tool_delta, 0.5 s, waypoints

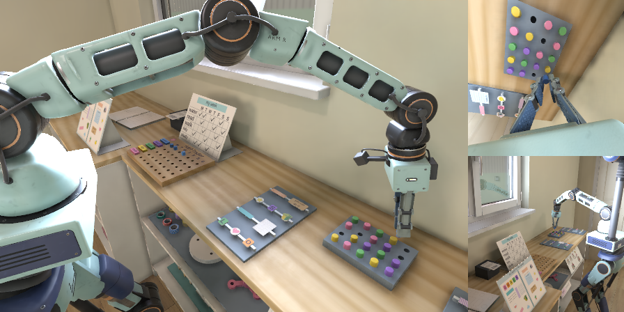R 372 434 459, 20 98 -5, 29 -1 96, 15. Base. Camera 1281, -1 48 88, 100 2 0

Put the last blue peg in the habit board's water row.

R677573460492506445494 B500500500
